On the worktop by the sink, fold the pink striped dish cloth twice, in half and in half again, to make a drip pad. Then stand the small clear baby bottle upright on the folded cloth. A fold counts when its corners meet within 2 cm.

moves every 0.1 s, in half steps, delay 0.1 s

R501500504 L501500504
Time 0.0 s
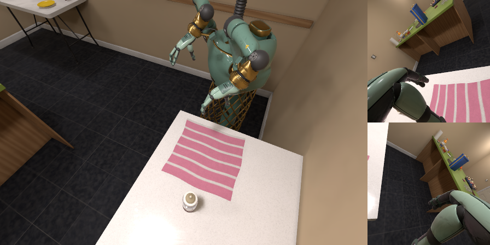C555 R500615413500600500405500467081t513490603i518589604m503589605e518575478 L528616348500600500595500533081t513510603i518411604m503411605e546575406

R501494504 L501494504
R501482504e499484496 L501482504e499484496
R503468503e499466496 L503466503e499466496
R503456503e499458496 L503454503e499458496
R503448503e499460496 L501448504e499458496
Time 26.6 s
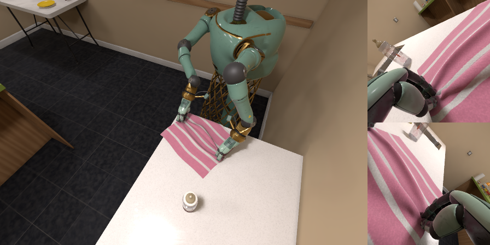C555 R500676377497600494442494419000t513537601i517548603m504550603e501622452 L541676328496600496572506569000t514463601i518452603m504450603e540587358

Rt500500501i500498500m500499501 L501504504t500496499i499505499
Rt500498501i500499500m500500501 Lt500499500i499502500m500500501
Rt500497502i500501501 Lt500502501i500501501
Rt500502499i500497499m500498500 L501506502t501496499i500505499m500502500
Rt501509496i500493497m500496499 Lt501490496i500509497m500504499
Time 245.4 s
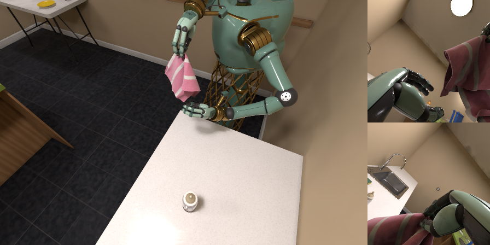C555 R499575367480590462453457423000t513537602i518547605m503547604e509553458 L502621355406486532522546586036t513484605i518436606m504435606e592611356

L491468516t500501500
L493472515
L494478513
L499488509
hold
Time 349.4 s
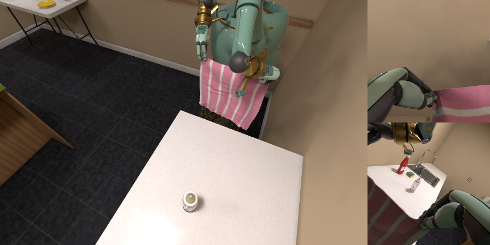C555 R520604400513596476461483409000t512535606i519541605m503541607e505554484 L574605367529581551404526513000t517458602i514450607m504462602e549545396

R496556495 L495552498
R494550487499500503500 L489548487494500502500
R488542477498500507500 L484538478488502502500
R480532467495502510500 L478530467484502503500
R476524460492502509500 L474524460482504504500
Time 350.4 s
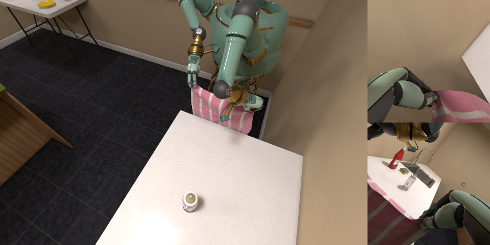C555 R510624382501595469463471412000t512535606i519541605m503541607e501565465 L563625350526590534403523513000t517458602i514450607m504462602e544553380

R474530460485502512500 L476528460491506516500e515520459
R474530460485502512500 L476530460491506516500e510522463
R474532460485502512500 L476530460491508516500e509522465
R476532462482502510500 L476530462488512515500e508522468
R476534462480502511500 L476532462486516515500
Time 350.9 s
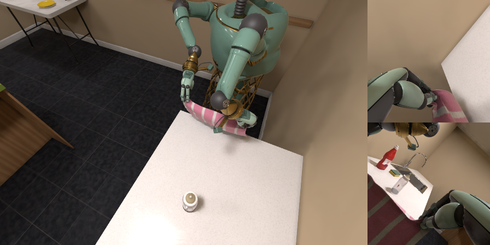C555 R502633369491590457465456417000t512535606i519541605m503541607e498579457 L556633337514596525402510518000t517458602i514450607m504462602e548558370

R476534462480502511500 L476532462484518516500
R475532464480502511500 L477530464484518514500
R480528471482502510500 L481526470487516513500
R485520480488502508500 L488520479491512510500
R493510492493500504500 L494508489
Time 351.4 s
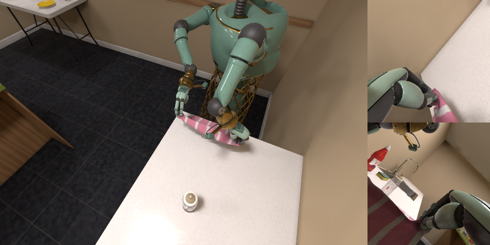C555 R495641358483580443468441426000t512535606i519541605m503541607e498598452 L549642326505599512405501532000t517458602i514450607m504462602e548561366

hold
L502498506498502501500
hold
hold
hold
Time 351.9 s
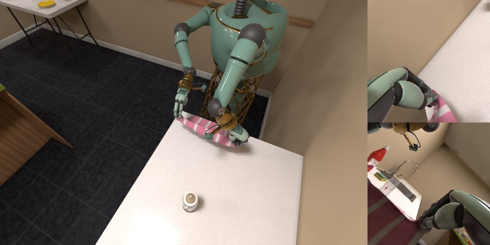C555 R494642357482579441469439427000t512535606i519541605m503541607e499601451 L548642325504599510406501534000t517458602i514450607m504462602e548562366

L503500501
hold
hold
hold
hold
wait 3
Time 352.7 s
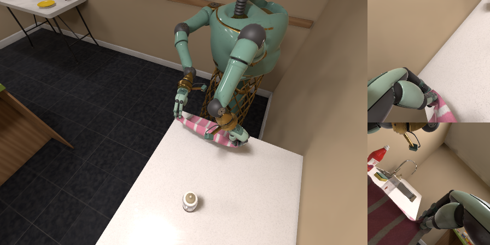C555 R494642357482579441469439427000t512535606i519541605m503541607e499601451 L548642325504599510406501534000t517458602i514450607m504462602e548562365

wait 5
R490492501492502503500 L493492504498500501500
R478486499487504505500 L485484505497500503500
R473484496483506506500 L479480505497500503500
R473484496481506506500 L478482503496500501500
R477492495484504508500 L480494503
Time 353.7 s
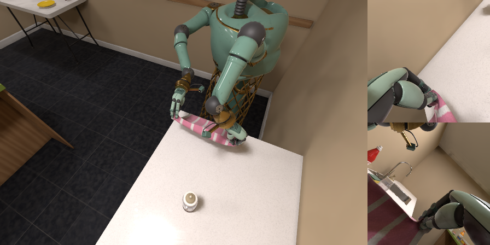C555 R490639356478573436469432433000t512535606i519541605m503541607e499604452 L545640325503600508406500534000t517458602i514450607m504462602e547561367

R480506496487502506500 L481506500498500501500
R484516497489502504500 L487516498
R489520499492502503500 L490520497
R495514504 L496512499
L501504504
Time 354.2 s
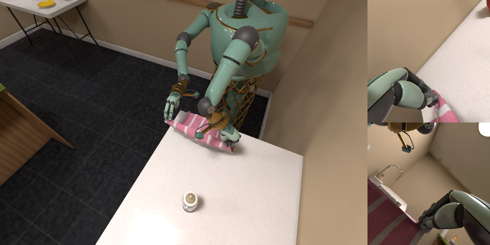C555 R484641353473564428471424442000t512535606i519541605m503541607e502612451 L540642323503600507406500534000t517458602i514450607m504462602e544564366

hold
L502498506
hold
hold
R506496506 L501498504
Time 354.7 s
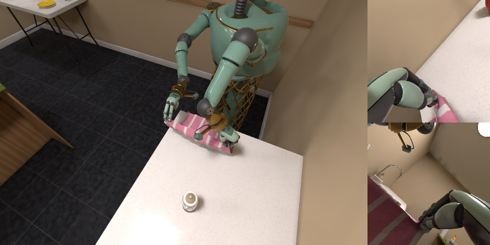C555 R484642353473564428471424442000t512535606i519541605m503541607e502613451 L540642324503600507406500534000t517458602i514450607m504462602e544565366

L499498503
R504496507
hold
hold
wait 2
R508512510504498499500 L507516508504500505500
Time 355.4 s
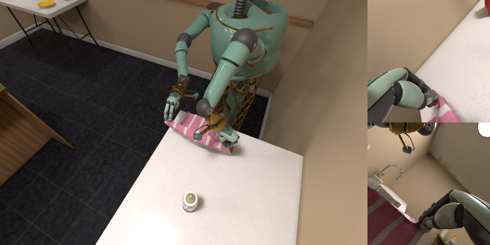C555 R484642353473564428471424442000t512535606i519541605m503541607e502613451 L539642323503600507406500534000t517458602i514450607m504462602e544565366

R512530517508498497500 L513532513507498508500
R516538522509498497500e500518506 L518540517510498509500
R520540527511498494500e497518510 L522542520510498511500
R522540533513498494500 L522542528510498511500
R523538536513498494500 L524540534511498509500e507514485
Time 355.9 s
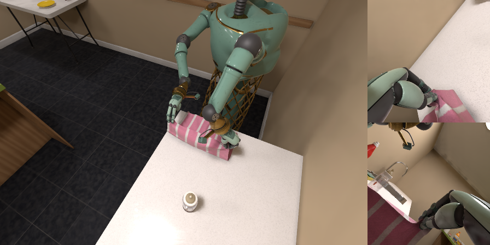C555 R488651358477571433469430436000t512535606i519541605m503541607e500615454 L542652327494599515406490532000t517458602i514450607m504462602e548567361

R523536536512498492500 L524538534511500509500e507516485
R523538536512498492500 L524536534511500509500e511516483
R523536536512498492500 L525536536511498509500
R526534538510498492500 L527536535511496509500
R524530540508498493500 L528532537511496509500
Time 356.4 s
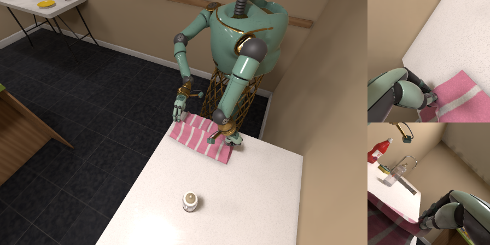C555 R494662367483579441466439428000t512535606i519541605m503541607e496617459 L548663336486596525407479529000t517458602i514450607m504462602e551569358

R525528542506496492500 L529528541511494509500
R526526544506496492500 L530526545511494507500
R526524544504498494500 L528524543511494507500
R522522539504498494500 L523520536511494507500
R519518530504498494500 L519516530508496506500
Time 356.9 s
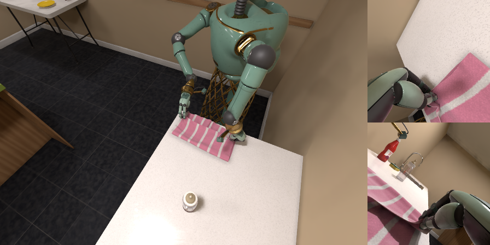C555 R500669377489583445464445425000t512535606i519541605m503541607e494618464 L555670346478592533407470522000t517457602i514450607m504462602e556571355

R512508515 L512510517
hold
hold
hold
L501498504
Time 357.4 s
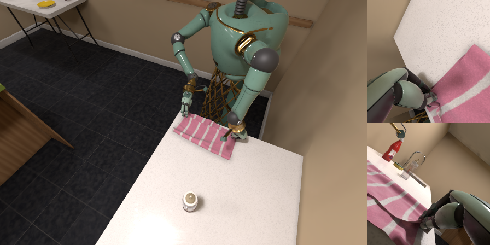C555 R502671381492584446463447423000t512535606i519541605m503541607e493619466 L557672349475590536408467519000t517457602i514450607m504462602e558573354

hold
R501500504
R501502502
hold
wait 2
R508500512498500501500 L509500514
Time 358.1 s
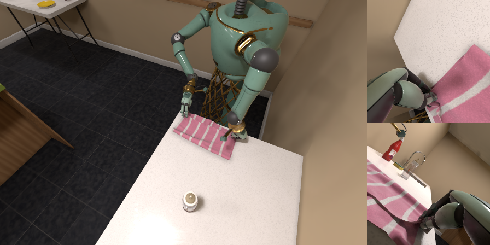C555 R502672380492584446463447423000t512535606i519541605m503541607e493619466 L557672349475590536408467519000t517457602i514450607m504462602e558572354

R516502522 L516500522501500502500
R520506527496500501500e501518515 L520502527
R520508527496502501500 L520506527503498501500
R517510524494502502500 L517508524503498501500
R515512520494500502500 L513508519501498504500
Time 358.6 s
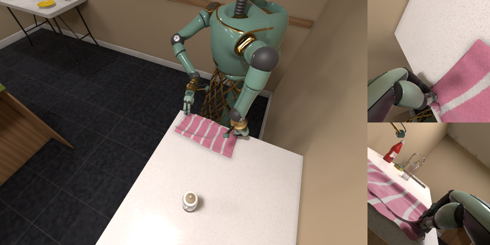C555 R505673385491583444463445425000t512535606i519541605m503541607e493622469 L560673354474589537408466519000t517457602i514450607m504462602e558572354

R508508512 L508506512501500502500
hold
hold
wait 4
L503502503t497493496i503515494m500498501
Lt497497499i503512496m500497502
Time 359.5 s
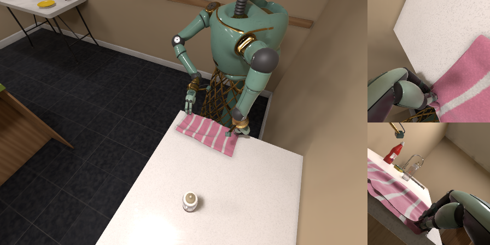C555 R507674387490581442464443426000t512535606i519541605m503541607e493625471 L562674356473589538408465518000t517458602i514450607m504462602e558573354

Lt496496498i503512496
R503500501 Lt495494497i501514495
Lt495491496i500515494m500501499
Lt495489495i499516494
Lt495488495i499516494m500502499
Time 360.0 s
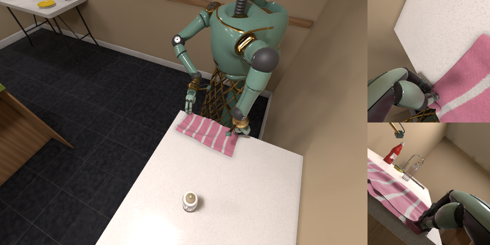C555 R507674388490581442464443426000t512535606i519541605m503541607e493625470 L562674357473589538408465518000t520459602i518451606m504460604e558573354

R501498502t503522491i497487494m501492495 L500498500t495491496i499514495m500499500
R501494504t502508496i498499498m500502497 L503492501t494502499i500506497m500493501
Rt501493499i499511501m500513500 L505490502t493513502i500497499m500487503
Rt501490499i500514501m499510499 Lt494514502
R503494514t502493499i500507500m500505499 L511494502t495515502i501494500m500491502
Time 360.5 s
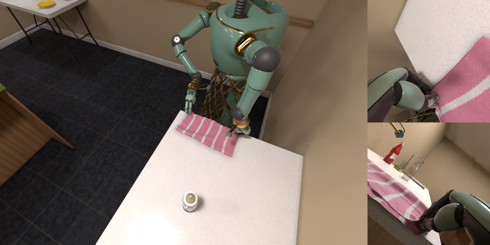C555 R507674387490581442463443426000t511535605i518544605m504545606e493624471 L562673356473589538408464518000t517463603i517452606m504455604e559571354

R505490526t501491500i500507500m500505500 L524492496t498508501m500496500
R505480534t500493500m500506500 L533480491t499508500i500493500m500493500
R503466539t500490500i500509500m500510500 L534464488t500508500i500492500m500492500e529474511
R498460537i500506499 L525456487497504499500
R491462530502502499500t500489500i500510500m500510500 L511456488492508496500t500512500i500488500m500488500
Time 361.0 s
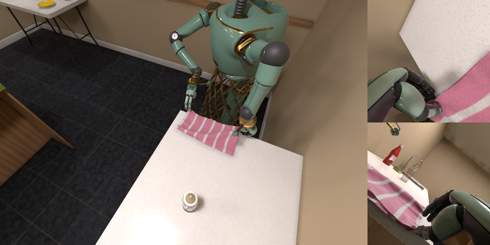C555 R508669394490581442463443426022t513522604i518557606m503557605e490621475 L568668354473589538408464518024t512479605i518442606m503442605e564567356

R489470523506504498500i500508500 L496460489489514491500t500513500i500488500m500488500
R486480515509504497500 L486466490485520488500
R485486512511504494500m500502500 L480470490483524489500
R487484511511504494500 L477472493482524489500m500498500
R489484510509504497500e493476504 L479472494482524489500
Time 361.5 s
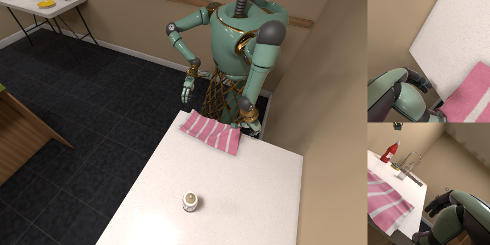C555 R504662399491585448460449424043t513512604i518567605m503567605e486613479 L567658350485594531410474535052t512493605i518429606m503429605e558559364

R489484512509504497500 L481472494482524489500
R491486511509504495500 L484476495484522491500
R492490509507504496500 L486482496489516491500
R496494506504502499500 L493488498492510494500
hold
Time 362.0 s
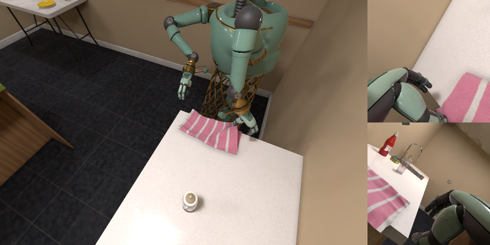C555 R501658402493589456455458422043t513511604i518567605m503567605e484606480 L562651347500598517418490556053t512494605i518428606m503428605e545555375

hold
hold
hold
R509500490504494499500 L505510509504496505500t500495500i500504500m500504500
R519500475509490497500 L509520514507490508500i500502500m500502500
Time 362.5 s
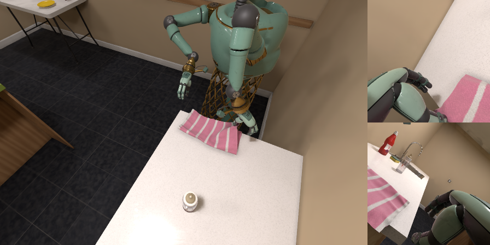C555 R501658402493590456455458421043t513511604i518567605m503567605e484605480 L562651347501599516419491557054t512494605i518428606m503428605e544555377

R524502464514488497500 L514526516510488509500t500497500m500503500
R525502462516486497500 L515530518512486511500t500495500i500503500m500502500e512516468
R527502461515484495500 L515532520512486511500t501488499i500509499m500505499
R527502461515484495500t500503500i500496500m500497500 L515530520510486511500t500498500i500501500m500501500
R524504464515484495500t500506500m500498500 L515528520510486511500t500492499i500505499m500505499
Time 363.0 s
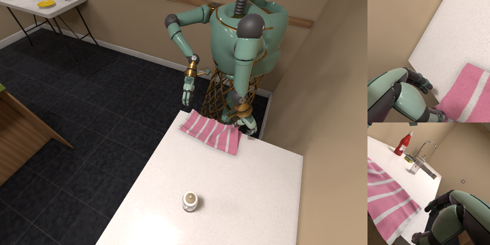C555 R507659392501595468464470412043t513511604i518567605m503567605e487599468 L564658351490596525414479546041t513487605i518434605m503432605e547559369

R522508467513486495500t500503500i500497500m500497500 L515530518512486511500t500503500i500499500m500502500
R522516467513486495500t500507499i500496499m500497499 L514530516511486509500t500502500
R521524468513486495500t500499500i499500500m500499500e536496452 L513530514510488509500
R519526468511488496500t500499500i500501500e536508456 L513530513510488509500
R519526470511488496500e537512460 L512530511510488509500
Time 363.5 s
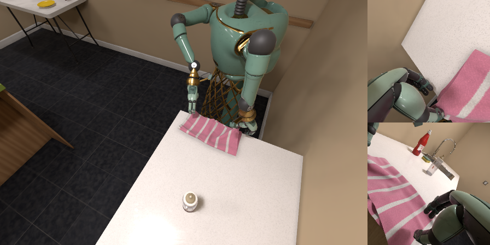C555 R513663382509598482476485404033t513517604i518562605m503563605e496593455 L567666355477592532412466532037t513485604i518435605m504435605e555564360

R517522475509490497500e528528469 L511526509507490508500
R512516481506492498500e513546487 L510518509504492505500
R506510494504494499500e506534494 L505510509503496503500
hold
R503500508
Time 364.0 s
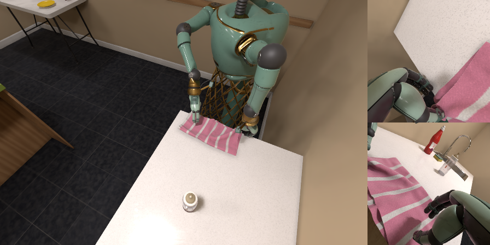C555 R517668375513599491484493402036t513515604i518564605m503564605e501600450 L569672356468588536412459522038t513486604i518435605m504435605e561569355

hold
hold
hold
hold
R504500507
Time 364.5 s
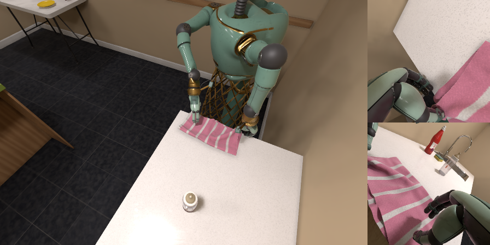C555 R516668375513599491484493402036t513515604i518564605m503564605e501600450 L569672356468588536412459522038t513486604i518435605m504435605e562570355

hold
R503502508
hold
hold
hold
R504502505501500502500
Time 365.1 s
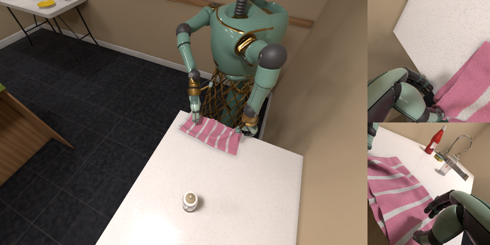C555 R517669376513599491484493402036t513515604i518564605m503564605e500601450 L569672356468588536412459522038t513486604i518435605m504435605e562570355

R504506505502500506500e504518499
R503510503504500507500e506528498
R503510503504500507500e508528497
R503510503504500507500e509526497
R502510506e508520497
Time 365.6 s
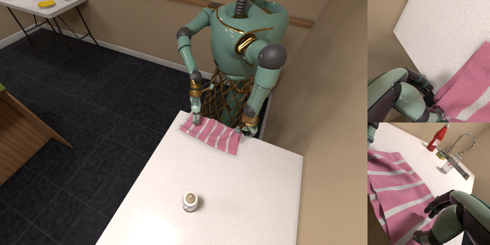C555 R517671375508600494484496401036t513515604i518564605m503564605e501605450 L569672356468588536412459522038t513486604i518435605m504435605e562570355

R502512506e507518496
R502510506e506516498
R502508506
R502508506
R504508505
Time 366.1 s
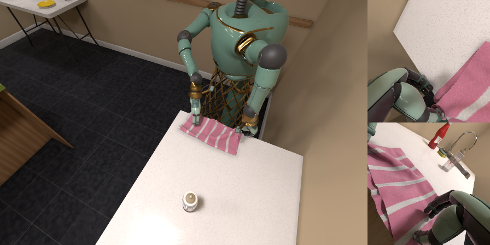C555 R516674375507600495484496401036t513515604i518564605m503564605e502609450 L569672356468588536412459522038t513486604i518435605m504435605e562570355

R504508505
R501508504e506516500
R501508504
R502500506
hold
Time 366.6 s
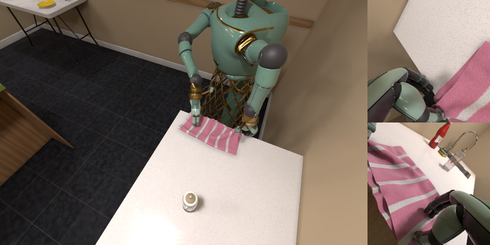C555 R517675375507600495484496401036t513515604i518564605m503564605e502611450 L569672357468588536412459522038t513486604i518435605m504435605e562570355

hold
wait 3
Rt500500501
hold
R502502506
R502504506
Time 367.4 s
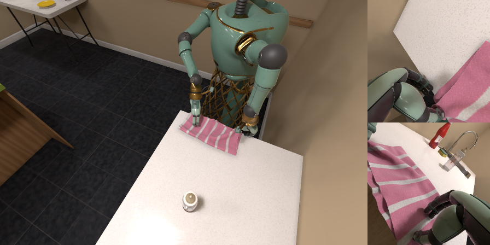C555 R517675375507600495484496401036t513515605i518564605m503564605e502611450 L569672356468588536412459522038t513486604i518435605m504435605e562570355

hold
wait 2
R503506503t499498500
hold
R501506504
Rt500498500
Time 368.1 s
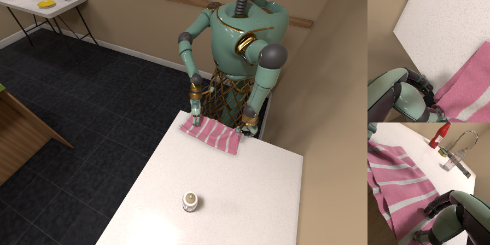C555 R517675375507600496484497401036t512515605i518564605m503564605e502611450 L569672356468588536412459522038t513486604i518435605m504435605e562570355

hold
L503500501
L507498502
L509498501
L509500501
Rt500498500 L510500499
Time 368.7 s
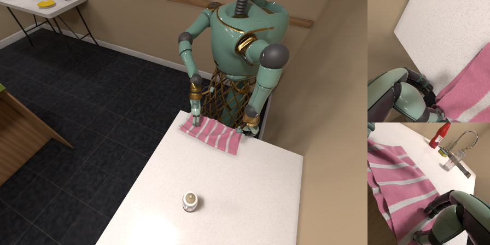C555 R517675375507600496484497401036t512515605i518564605m503564605e502611450 L570672356468588536412459522038t513486604i518435605m504435605e563570355

L508498499
Rt501498500 L509498501
L511498501
L509500501
hold
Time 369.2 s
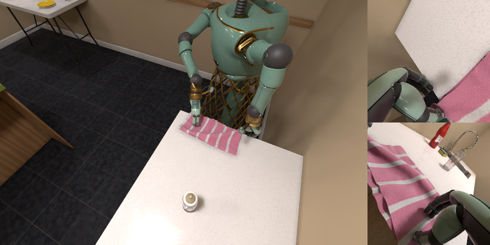C555 R517675375507600496484497401036t513515604i518564605m503564605e502611450 L573672355468588536412458522038t513486604i518435605m504435605e565569354

hold
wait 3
L503500501
L506500500
L508500499
L506500500
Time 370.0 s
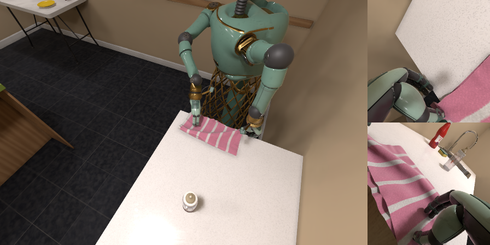C555 R517675375507600496484497401036t513515604i518564605m503564605e502611450 L574672355468588536412459522038t513486604i518435605m504435605e566569354

L506500500
Rt500499501 L506500500
Rm500501499 L506500500
L508500499
L508500499
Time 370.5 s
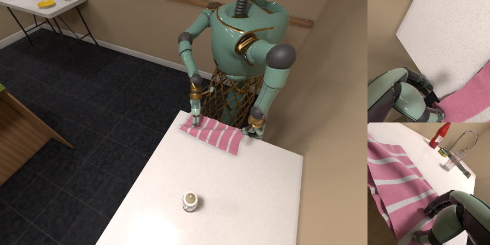C555 R517675375507600496484497401036t513515605i518564605m503564605e502611450 L576672354468588536412459522038t513486604i518435605m504435605e568570354

Rm500500501 L506500500
hold
Lt500499500
Rt500498500
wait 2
L507500502t500498500
L508500499
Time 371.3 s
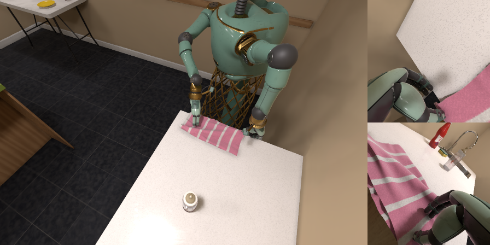C555 R517675375507600496484497401037t513515605i518564605m503564606e502611450 L576672353468588536412459522039t513487605i518435605m504435605e568570354

L510500499
Rt500498500m500500499 L510500499t500497500
L510498499
L512498498t500495499
L512500498
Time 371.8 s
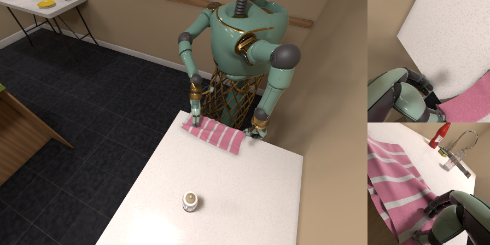C555 R517675375507600496484497401036t514515604i518564605m503564605e502611450 L578672352468588536412458522041t512489605i518435605m504435605e570570354

L510500499t500494499
Rt497497500 Lt501493499
Rt496497500 Lt501492499
Rt495497501m500500501 Lt501491499
R499506504t494497501 Lt501491499
Rt493497500 Lt501490499
hold
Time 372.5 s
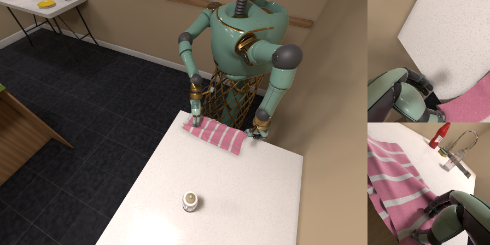C555 R517675375507600495484497401036t516515605i518564605m503564605e503611450 L579672352468588536412458522041t512489604i518435605m504435605e572570354

Rt493496500 L504500501t501489499
Rt492496500
L503498503t501489499
Rt491496500 L492498509499502503500
L483496512498506505500
L484498508492516507500t501490498
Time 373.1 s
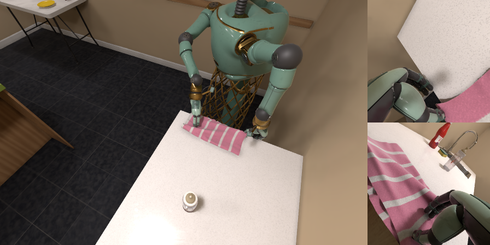C555 R517675375507600495484497401036t514515604i518564605m503564605e503611450 L579672353468587536412458523038t513486605i518435605m504435605e571570354

Rt492497500 L492500501489526510500
Rt492497500 L493500498487532511500t500495499
Rm500500499 L495500498485532512500t500497499
L496500499486532513500t500498500e443524501
L495500498486534513500t499499500
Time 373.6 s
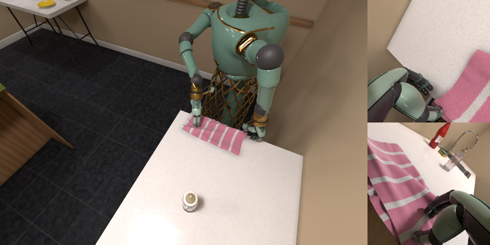C555 R517675375507600495484497401036t513515605i518564605m503564605e503611450 L576672352468588535426454549033t513481604i518435605m504435605e554572355

Rt492496499 L497500497486532513500t499500500
Rm500500501 L497500499486530515500t499500500
Rt493496499 L496498499485530518500t499500500
R498506507 L496498499485530518500t499500500
Rt495497500 L496500499484530516500t499500500
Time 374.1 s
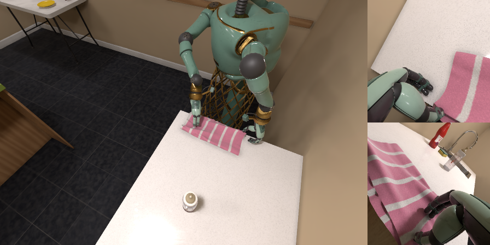C555 R517675375507600496484497401037t511514604i518564605m503564605e503611450 L574672351466588533449453572036t513484604i518435605m504435605e550577354

Rt496497500 L496500499484530516500t499500500
Rt497497500 L496498499485530518500
L496498499485530518500
Rt498497501 L496498501484526520500
L496498501485524524500t499500499
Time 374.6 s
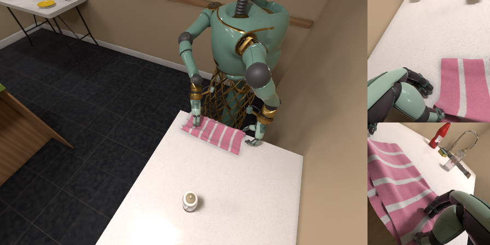C555 R517675375507600495484497401037t510515604i518564605m503564605e502611450 L572671349460587530482460590037t513485605i518435605m504435605e558584350

Rt499497501 L496498501486524526500
R499506504t499497500 L497498503488524525500
L497498503488524525500t499500500
Rt499497500 L496498501486524526500
Rt500497500 L496498501488522525500
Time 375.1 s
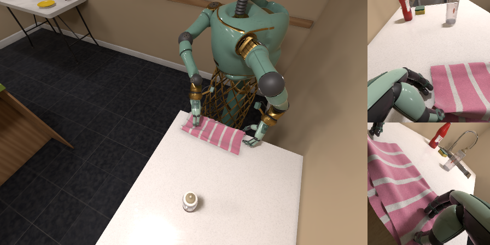C555 R517675375507600496484497401037t511515605i518564605m503564606e502611450 L571671349448580530509470595038t513486604i518435605m504435605e567589347

L496498501490520527500
L499498503491520530500
Rt500497500 L499500503494520532500
Rt501498500 L499500503494518532500
L499498503496518531500
